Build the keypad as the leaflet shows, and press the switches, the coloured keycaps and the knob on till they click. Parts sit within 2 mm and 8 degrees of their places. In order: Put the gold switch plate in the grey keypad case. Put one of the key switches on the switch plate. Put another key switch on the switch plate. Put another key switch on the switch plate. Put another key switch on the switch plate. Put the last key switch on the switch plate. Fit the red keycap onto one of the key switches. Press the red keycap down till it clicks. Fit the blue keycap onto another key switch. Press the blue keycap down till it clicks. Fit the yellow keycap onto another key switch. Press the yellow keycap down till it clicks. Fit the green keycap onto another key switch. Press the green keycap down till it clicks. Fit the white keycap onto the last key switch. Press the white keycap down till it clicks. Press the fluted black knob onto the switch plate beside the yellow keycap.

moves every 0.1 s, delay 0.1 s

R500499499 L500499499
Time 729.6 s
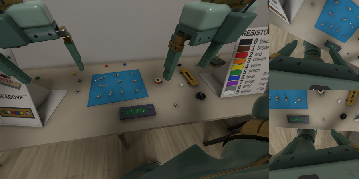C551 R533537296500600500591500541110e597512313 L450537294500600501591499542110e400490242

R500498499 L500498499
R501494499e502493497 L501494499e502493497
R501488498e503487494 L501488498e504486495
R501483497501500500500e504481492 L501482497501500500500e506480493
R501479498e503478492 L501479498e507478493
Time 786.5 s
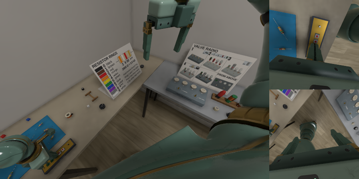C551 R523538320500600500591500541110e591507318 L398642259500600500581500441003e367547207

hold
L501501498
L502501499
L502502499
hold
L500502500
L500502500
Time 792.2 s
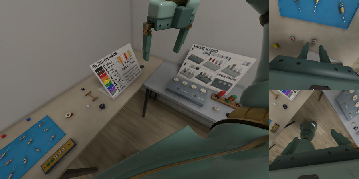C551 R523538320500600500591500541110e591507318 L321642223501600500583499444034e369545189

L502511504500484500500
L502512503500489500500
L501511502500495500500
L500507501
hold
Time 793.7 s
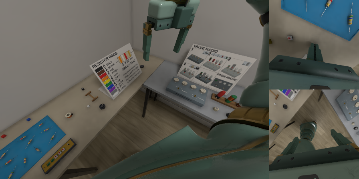C551 R523538320500600500591500541110e591507318 L322646225500600500593500462003e368546192

L497483508
L498489505
L499495502
hold
L500499501
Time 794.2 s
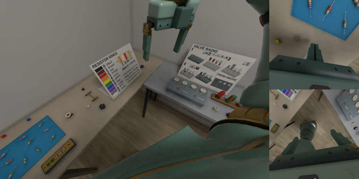C551 R523538320500600500591500541110e591507318 L320639228501600500593499462003e368544191

hold
L500498501
L502493504500501500500
L507487509
L522485519500502500500
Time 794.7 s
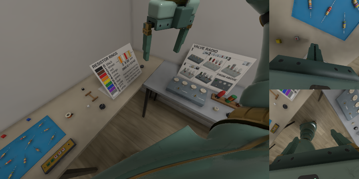C551 R523538320500600500591500541110e591507318 L321637229500600500592500462003e368544190

L537486526500504500500
L550491526500505499500
L558497521500505499500
L562500517500505499500
L564501514500506499500
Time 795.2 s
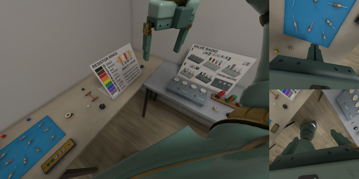C551 R523538320500600500591500541110e591507318 L341632241500600500590500456003e369541184

L564501513500506499500
L563501513500505499500
L563501514500505499500e495500515
L561501516500506499500
L554504516500505499500
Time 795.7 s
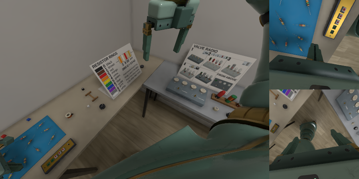C551 R523538320500600500591500541110e591507318 L375633249500600500585500447003e369542186

L545509513500504499500
L530510510
L515510505500501499500e498502519
L506507502e499500511
hold
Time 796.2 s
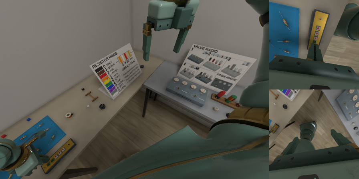C551 R523538320500600500591500541110e591507318 L395637255501600500581499442003e367544199

hold
hold
hold
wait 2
L500505499
L500511498500501500500
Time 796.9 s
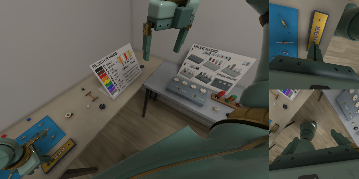C551 R523538320500600500591500541110e591507318 L395637255501600500581499442003e367544200

L500512499
L500510499
L500507499
L500504500
L500502501
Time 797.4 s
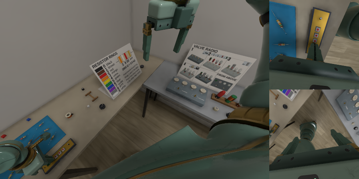C551 R523538320500600500591500541110e591507318 L395643255501600500581499441003e367546202

hold
L499500500
L499500499
L500500498
L501500498
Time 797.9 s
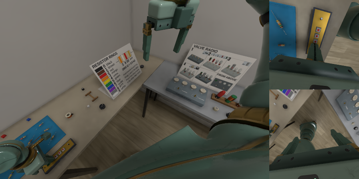C551 R523538320500600500591500541110e591507318 L395643255501600500581499441003e367546203

L502501499
hold
L500501500
L500502500
L500503500
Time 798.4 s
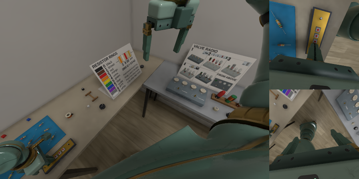C551 R523538320500600500591500541110e591507318 L395644255501600500581499441003e367546203

L500504500
L500504500
L500505499
hold
hold
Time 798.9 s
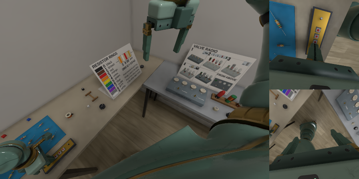C551 R523539320500600500591500541110e591507318 L395645255501600500581499441003e367547203

L500502499
L500500500
L500499500
hold
hold
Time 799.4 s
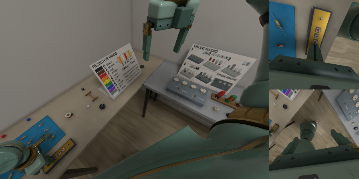C551 R523538320500600500591500541110e591507318 L395644255501600500581499441003e367547203

L500499500500500501515
L500499500500500500511
hold
hold
L500495499
L500487499
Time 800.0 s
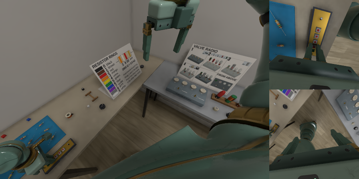C551 R523538320500600500591500541110e591507318 L395644255501600500581499441014e367547203

L500475500
L500463500
L500463500500500500520
L500473499
L501485500
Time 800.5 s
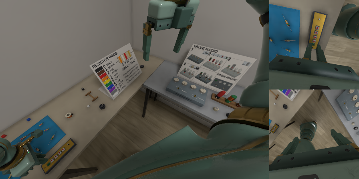C551 R523538320500600500591500541110e591507318 L395630255501600500581499441032e367542196

hold
L500499500
hold
hold
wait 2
B499502499
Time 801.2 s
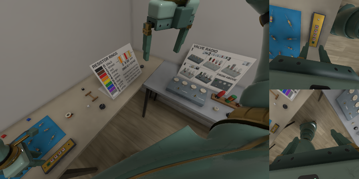C551 R523538320500600500591500541110e591507318 L395626255501600500581499441034e367541194

B498506497
B497512494
B495519490
B494525487
B493530484
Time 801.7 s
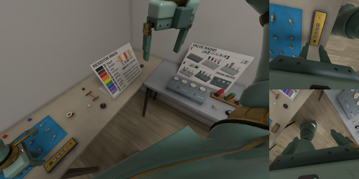C551 R523539320500600499591500541110e591507318 L395626255501600500581499441034e367541194

B491535482
B490540479
B490544477
B489546476
B489547476
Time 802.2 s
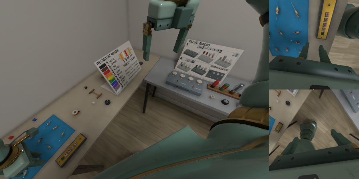C551 R523538320500600500591500541110e591507318 L395626255501600500581499441034e367541195

B489547476
B489547475
B489546476
B489544478
B490540479
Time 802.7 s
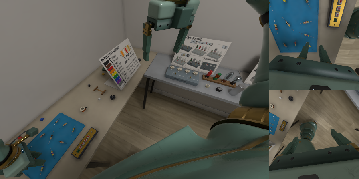C551 R523538320500600500591500541110e591507318 L395626255501600500581499441034e367541195

B491536481
B493531484
B494526487
B495520490
B496513493
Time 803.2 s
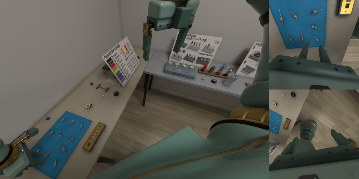C551 R523538320500600500591500541110e591507318 L395627255501600500581499441034e368541195

B498506497
hold
hold
hold
hold
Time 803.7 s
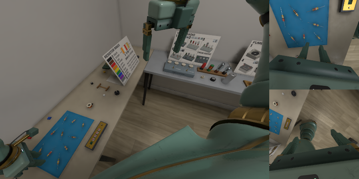C551 R523539320500600500591500541110e591507318 L395626255501600500581499441034e367541194

hold
hold
L495501498500497500500
L488502494500493500500
L477504489500487500500
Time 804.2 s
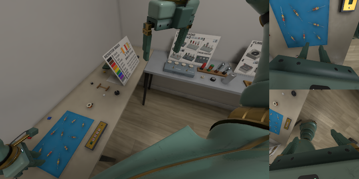C551 R523538320500600500591500541110e591507318 L394627254501600500582499442034e367541194

L467505485500481500500
L456507480500475500500
L450509477500471500500
L450512477500471500500
L453514479500473501500
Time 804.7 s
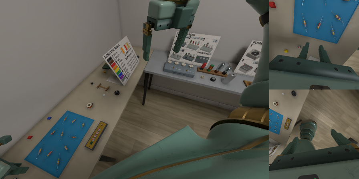C551 R523538320500600500591500541110e591507318 L375630246502600500597499478034e370541182

L463517483500479501500
L474519488500485501500
L485518493500491501500
L493514497500496501500
L498507499500499500500
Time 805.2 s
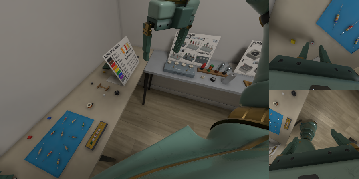C551 R523538320500600500591500541110e591507318 L357640238501600501599499513034e371542181

hold
hold
hold
hold
L500504498
L500509496500499500500
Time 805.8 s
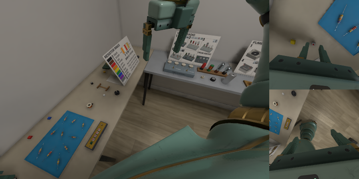C551 R523538320500600500591500541110e591507318 L356641238501600501599499514034e370542182

L500512496
L500512497
L500510498
L500508499
hold
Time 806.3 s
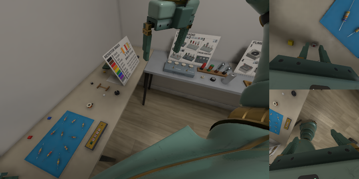C551 R523538320500600500591500541110e591507318 L356647236501600501599499514034e370543184

hold
hold
L500500500500499500466
hold
hold
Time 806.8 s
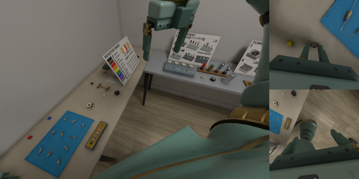C551 R523538320500600500591500541110e591507318 L356648236501600501599499515014e369544185

hold
L500497500
L500491500
L500480500
L501469499
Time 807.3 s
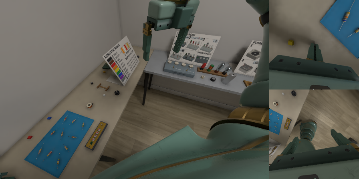C551 R523538320500600500591500541110e591507318 L356646236501600501599499515003e370543184

L500464500
L500464500
L500470500
L500479500
L500488500
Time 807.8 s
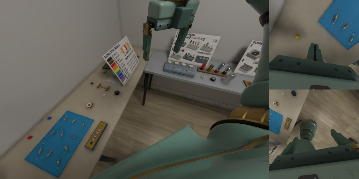C551 R523538320500600500591500541110e591507318 L356628236501600501599499515003e373540174

hold
hold
hold
L507501503500502501500
L516501507500503501500
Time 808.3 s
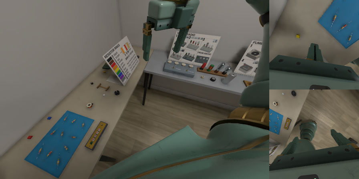C551 R523538320500600500591500541110e591507318 L356627236501600501599499515003e373539173

L529502513500505500500
L541503518500507499500
L550504523500509499500
L554504525500510500500
L555504525500510500500
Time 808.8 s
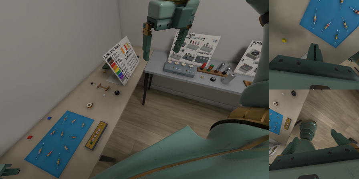C551 R523538320500600500591500541110e591507318 L376628246500600500600500502003e371541179

L555504525500510499500
L554504525500510499500e492509547
L554504525500510500500
L553503526500510500500
L555503525500510499500
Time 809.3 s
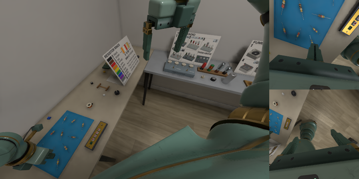C551 R523538320500600500591500541110e591507318 L406630259500600500599500484003e367545202

L555503524501510499500
L554504524501510500500
L547508522500508500500
L537511518500506499500
L524511511501504499500
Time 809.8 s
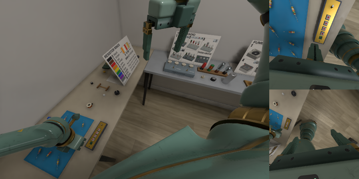C551 R523538320500600500591500541110e591507318 L433634272500600499595500467003e374553235

L513509505501503499500
L505505501
hold
L500500500
hold
hold
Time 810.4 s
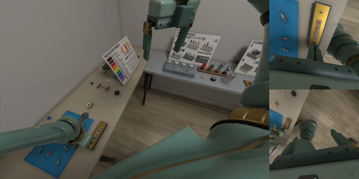C551 R523538320500600500591500541110e591507318 L439637274501600500593499464003e378557242

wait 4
L499500500
hold
hold
hold
L500505499
L500511498500499501500
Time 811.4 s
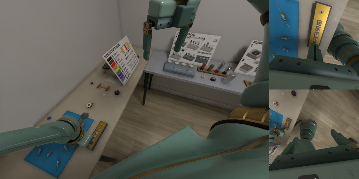C551 R523538320500600500591500541110e591507318 L438637274501600500593499464003e378557242

L500513498
L500511500
L500507500
L500503500
L500501500
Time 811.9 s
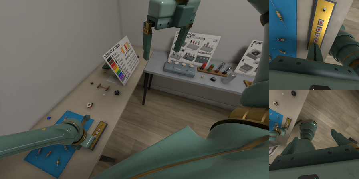C551 R523538320500600500591500541110e591507318 L438643274500600500594500465003e379560242

L500501501
L500501500
L500501499
hold
L501502498
L501502499
L501502500
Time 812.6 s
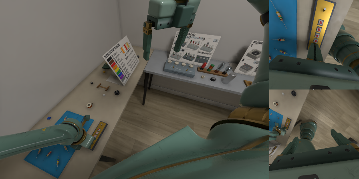C551 R523538320500600500591500541110e591507318 L438643274500600501594500465003e379560242

hold
L500503500500500499500
L500505499
L500507499
L500509499
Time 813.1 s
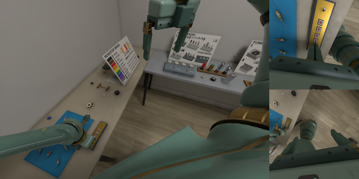C551 R523538320500600500591500541110e591507318 L438643274500600500594500465003e379561242

L500510500
hold
hold
L499507499
L499504499
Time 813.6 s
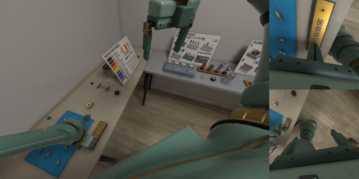C551 R523538320500600500591500541110e591507318 L438643274500600500594500465003e379561242

hold
hold
hold
L500500499
L500496499
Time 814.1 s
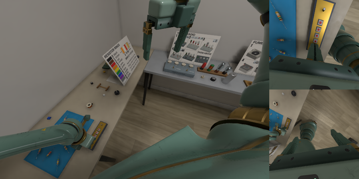C551 R523538320500600500591500541110e591507318 L438643274500600501594500465003e379561242

L500490499
L500486500
L500487500
L500491500
L500495500
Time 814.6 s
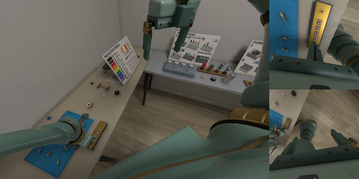C551 R523538320500600500591500541110e591507318 L439638274501600501594500465003e378558242

hold
hold
hold
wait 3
L500506500
L500511500
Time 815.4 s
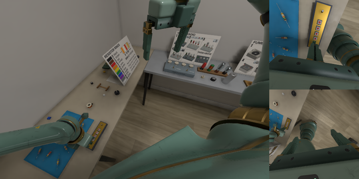C551 R523538320500600500591500541110e591507318 L439637274501600500594500465003e378557242

L500512500
L500510499
L501507499
L501504500
L500501501
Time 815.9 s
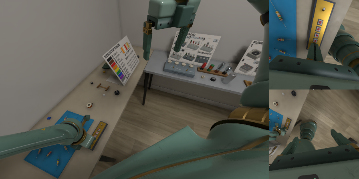C551 R523538320500600500591500541110e591507318 L439642274501600500594499465003e379560242

L499500501
L499500500
L499501498
L500501498
L501501498
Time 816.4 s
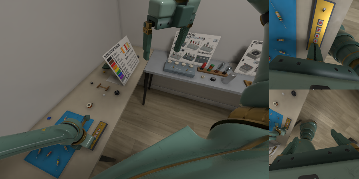C551 R523538320500600500591500541110e591507318 L438643274501600500594499465003e379561241

L502501499
L502501500
L500501500
hold
L499502499
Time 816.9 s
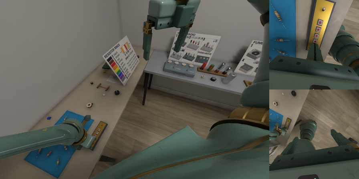C551 R523538320500600500591500541110e591507318 L439643274501600500594499465003e380561242

L499504499
L500504499
L500505499
hold
hold
L500502499
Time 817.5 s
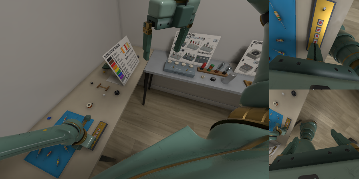C551 R523538320500600500591500541110e591507318 L439644274500600501594500465003e379562242

L500500499
L500499499
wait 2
L500499499500500500514
L500499499500500500511
hold
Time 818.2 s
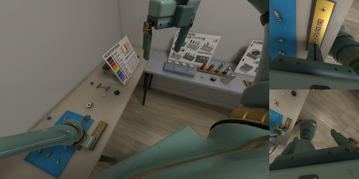C551 R523538320500600500591500541110e591507318 L439644274501600501594499465008e379561241

hold
L500495500
L500487500
L492480501501497500500
L479475502502493499500
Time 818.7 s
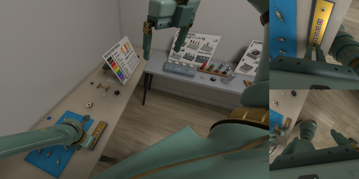C551 R523538320500600500591500541110e591507318 L439641273501600500594499465014e379560241

L464477502503489499520
L449484503503484499500
L440492503503481499500e484482454
L438497503504481500500
L438499503505481501500
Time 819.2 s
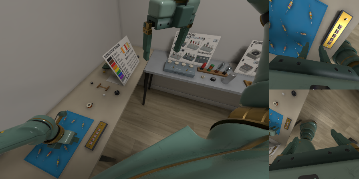C551 R523538320500600500591500541110e591507318 L417632275502600506599499488034e370550223

L437500503504480501500
L437499504504480501500
L437499504504481501500
L437500504504481501500
L437500504504480502500
